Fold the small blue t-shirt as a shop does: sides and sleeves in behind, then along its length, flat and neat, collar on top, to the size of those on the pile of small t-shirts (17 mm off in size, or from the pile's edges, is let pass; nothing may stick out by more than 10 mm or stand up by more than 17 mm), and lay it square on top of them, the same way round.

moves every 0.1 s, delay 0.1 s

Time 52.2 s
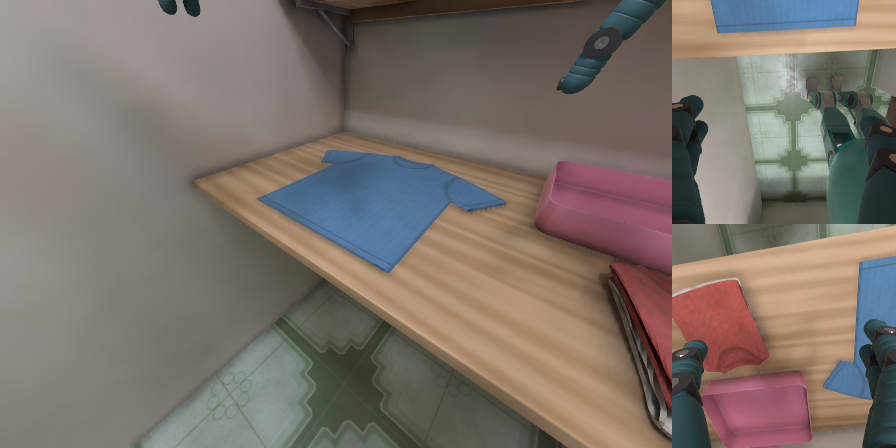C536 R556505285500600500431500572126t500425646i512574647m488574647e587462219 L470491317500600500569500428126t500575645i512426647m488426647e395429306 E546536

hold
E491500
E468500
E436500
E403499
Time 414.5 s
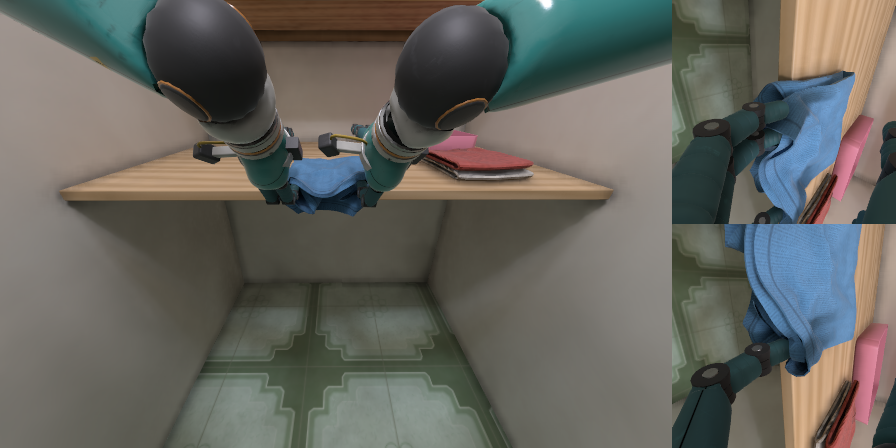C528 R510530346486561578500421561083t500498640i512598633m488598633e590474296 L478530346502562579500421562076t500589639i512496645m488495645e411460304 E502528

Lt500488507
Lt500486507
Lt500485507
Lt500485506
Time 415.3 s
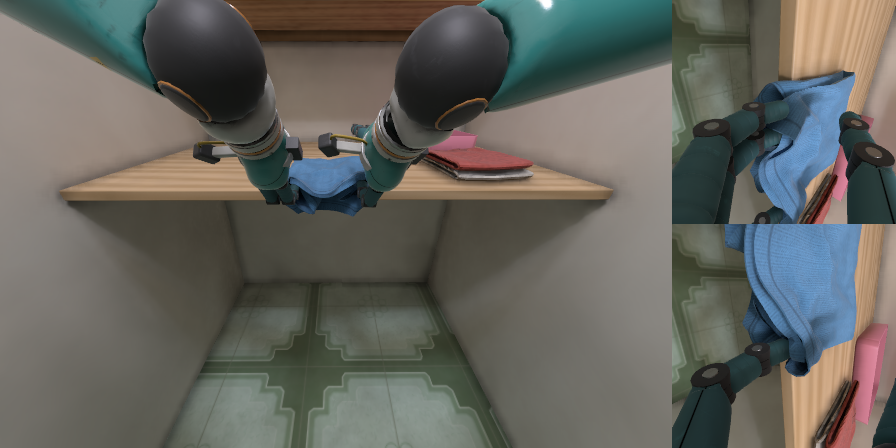C528 R510530346486561578500421561083t500498640i512598633m488598633e590474296 L478530346502562579500421562044t500556653i512496645m488495645e411460304 E502528

Ri500496503m500495503 Lt500484502
Ri500491506m500491506 Lt500484501
Ri500491506m500491506 Lt500486500
Ri500491506m500491506 Lt500489500
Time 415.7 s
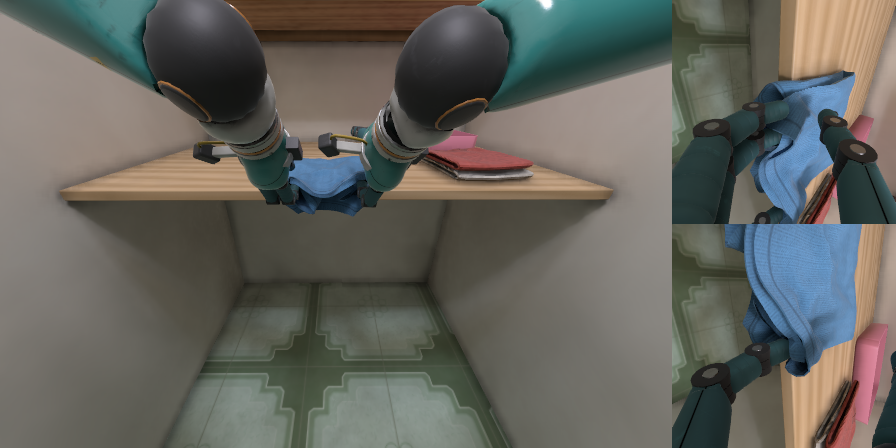C528 R510530346486561578500421561078t500498640i512593637m488593636e590474296 L478530346502562579500421562025t500537656i512496645m488495645e411460304 E502528

Ri500491505m500491505 Lt500491499
Ri500491505m500491505 Lt500492499
Rt500500501i500490505m500490505 Lt500494499
Rt500499501i500490504m500490504 Lt500494498
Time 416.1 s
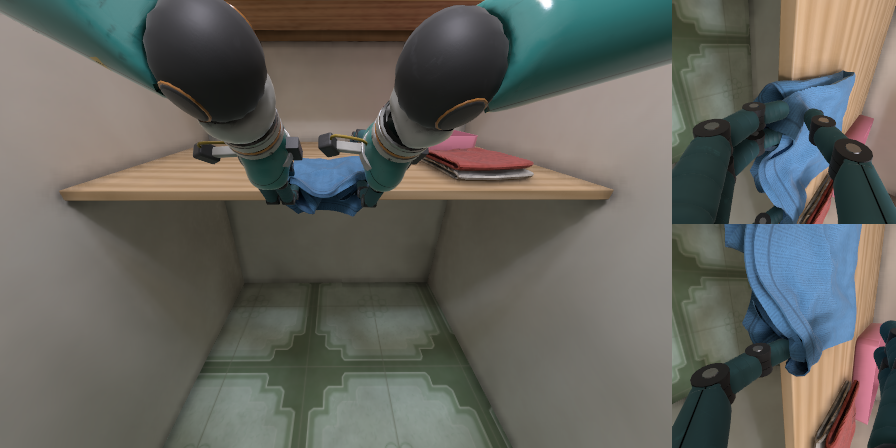C528 R510530346486561578500421561067t500498640i512583643m488583642e590474296 L478530346502562579500421562013t500526655i512496645m488495645e411460304 E502528

Rt500499501i500490504m500490504 Lt500494498
Rt500498501i500490504m500490504 Lt500494498
Rt500498501i500490503m500490503 Lt500493498
Rt500498502i500490503m500490503 Lt500494497
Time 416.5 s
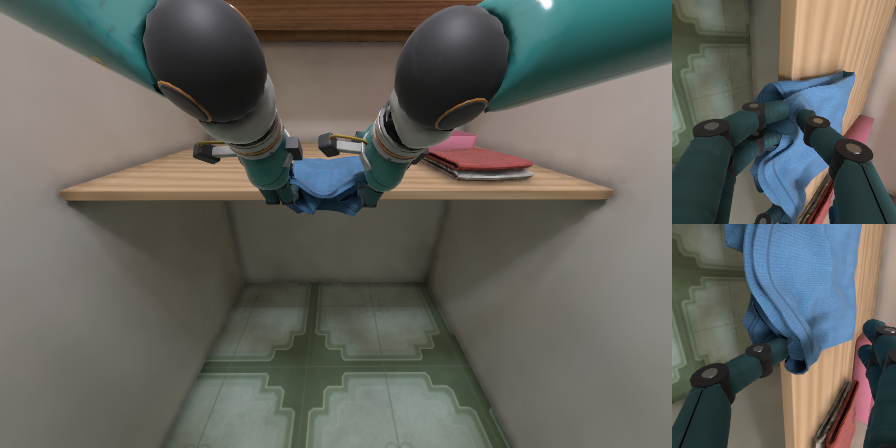C528 R510530346486561578500421561057t500497641i512571647m488571647e590474296 L478530346502562579500421562007t500519653i512496645m488495645e411460304 E502528

Rt500498502i500490503m500490503 Lt500494497
Ri500490503m500490503 Lt500495497
Ri500490502m500490502 Lt500494497
Ri500490502m500490502 Lt500494496
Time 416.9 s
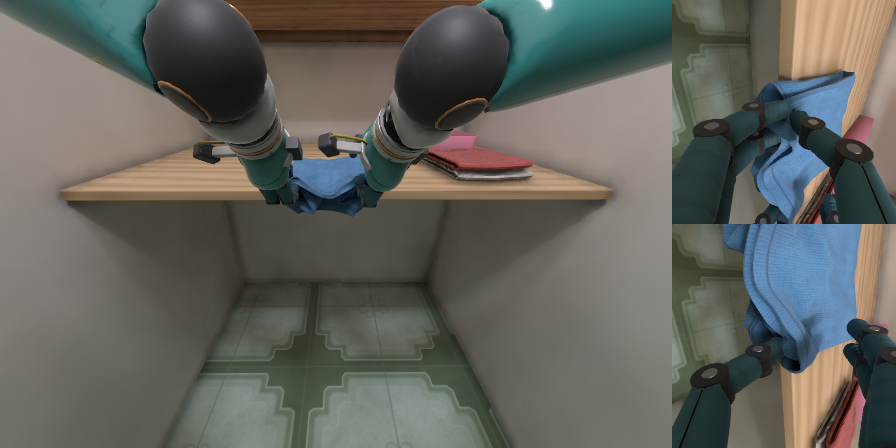C528 R510530346486561578500421561047t500494644i512558651m488558651e590474296 L478530346502562579500421562000t500512649i512496645m488495645e411460304 E502528

Ri500490501m500490501 Lt500493496
Ri500490501m500490501 Lt500493496
Ri500490501m500490501 Lt500492495
Ri500490500m500490500
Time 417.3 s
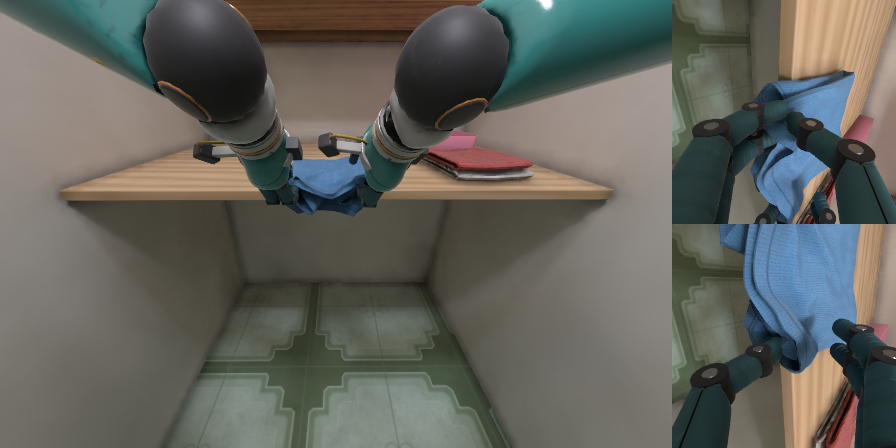C528 R510530346486561578500421561037t500494644i512548652m488548652e590474296 L478530346502562579500421562000t500509647i512495645m488494645e411460304 E502528

Ri500490500m500490500 Lt500492495
Ri500490500m500490500 Lt500492495
Ri500490499m500490499 Lt500492495
Ri500490499m500490499
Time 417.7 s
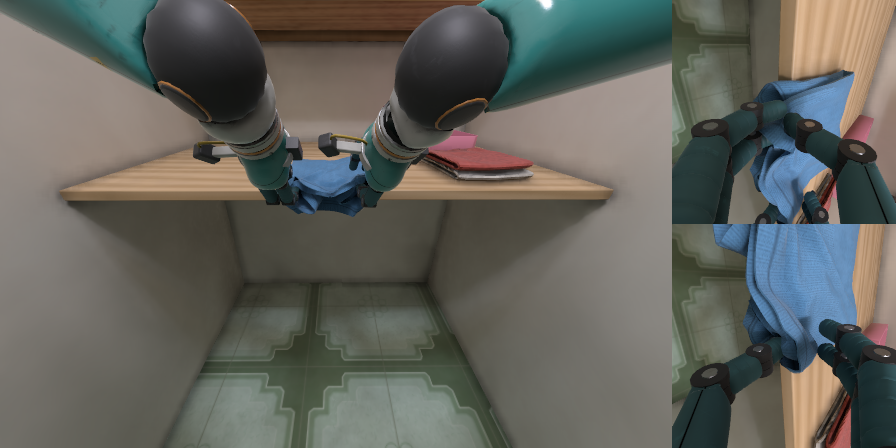C528 R510530346486561578500421561024t500494644i512535652m488535652e590474296 L478530346502562579500421562000t500506644i512494645m488493646e411460304 E502528

Ri500490499m500490499
Ri500490498m500490498
Ri500490498m500490498
Ri500490498m500490498
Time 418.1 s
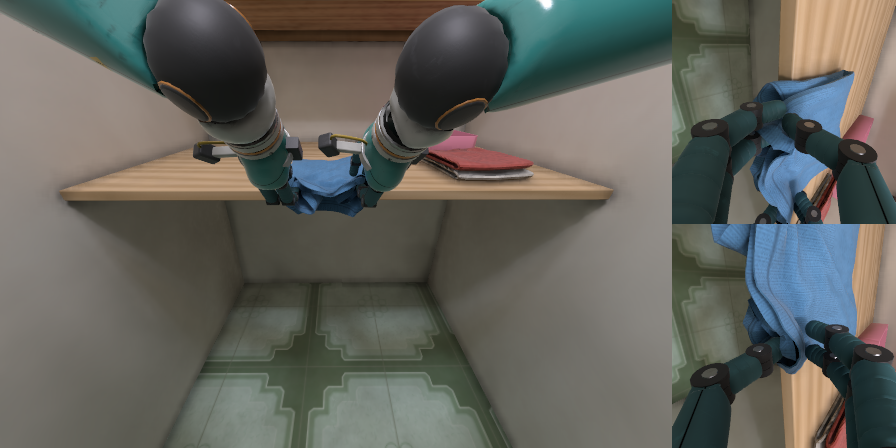C528 R510530346486561578500421561013t500494644i512525651m488525651e590474296 L478530346502562579500421562000t500506644i512494645m488492646e411460304 E502528

Ri500490497m500490497
Ri500490497m500490497
Ri500490497m500490497
Ri500491496m500491496
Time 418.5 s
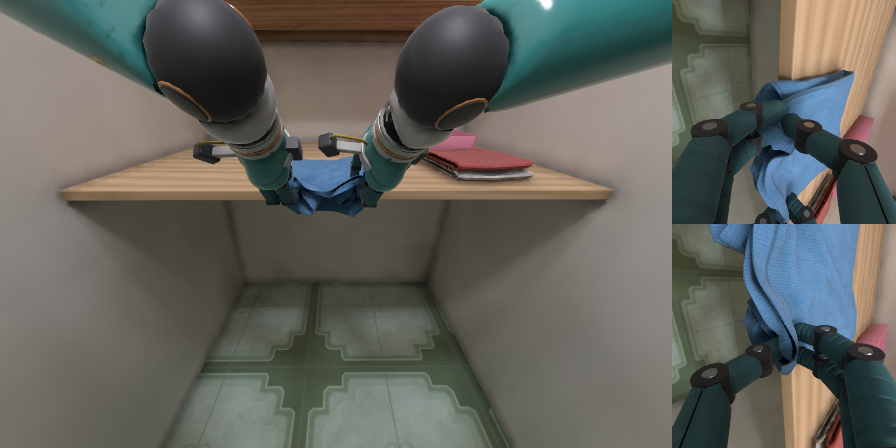C528 R510530346486561578500421561002t500494644i512513648m488514648e590474296 L478530346502562579500421562000t500505644i512493646m488492646e411460304 E502528

Ri500491496m500491496
Ri500491496m500491496
Ri500491496m500491496
Rm500491496
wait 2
Ri500493497
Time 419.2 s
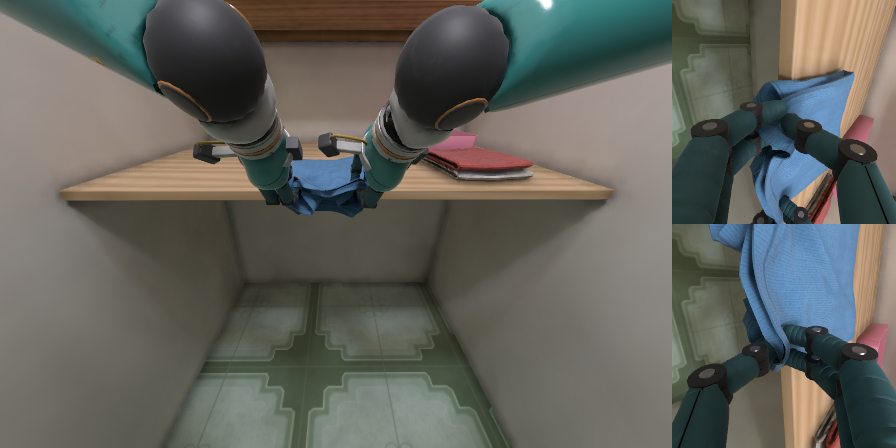C528 R510530346486561578500421561000t500490645i512505645m488506645e590474296 L478530346502562579500421562000t500505643i512493646m488492646e411460304 E502528

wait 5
Rm500494497
Lt500494497
hold
hold
hold
Rm500494497
hold
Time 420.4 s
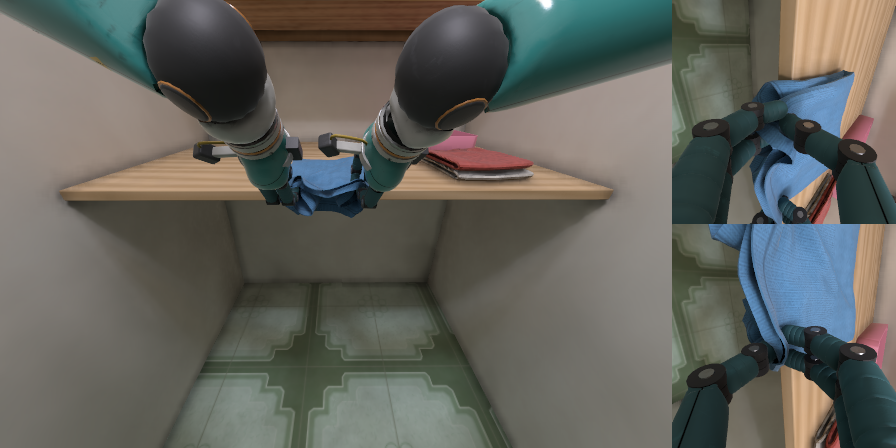C528 R510530346486561578500421561000t500490645i512505644m488505644e590474296 L478530346502562579500421562000t500504643i512495645m488491646e411460304 E502528

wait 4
Rt500502500i500503502m500503502 Lt500505503i500502502m500499501
Rt500507497i500499500m500500501
Rt500512495i500495498m500496499 Li500503501
Rt500513494i500492497m500493497 Lt500500501i500501500m500501500
Lt500494497i500504498m500505498
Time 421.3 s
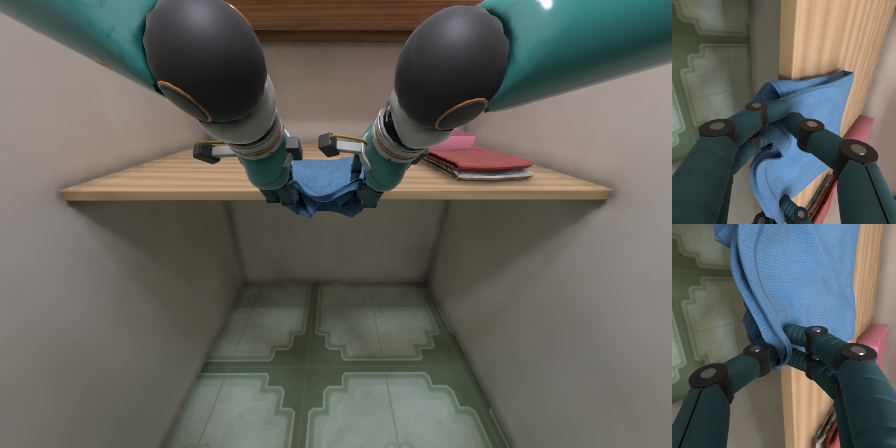C528 R510530346486561578500421561000t500492645i512506645m488507645e590474296 L478530346502562579500421562000t500509646i512497647m488490647e411460304 E502528

Lt500489494i500507496m500509496
Rm500492497 Lt500487493i500510495m500511495
Lm500510496
Lt500489495
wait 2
R499498500 L500498500i500507497
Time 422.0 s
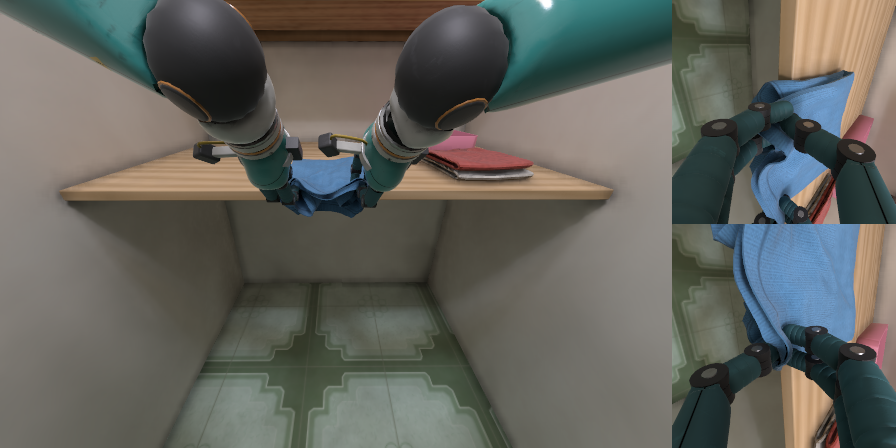C528 R510530346486561578500421561000t500492645i512506646m488507645e590474296 L478530346502562579500421562000t500505644i512499645m488493646e411460304 E502528

R499495500 L499495501e498494499
R499493500 L499493501e498492499
R500492501 L499493501e498493499
R500493502 L499493502e497495499
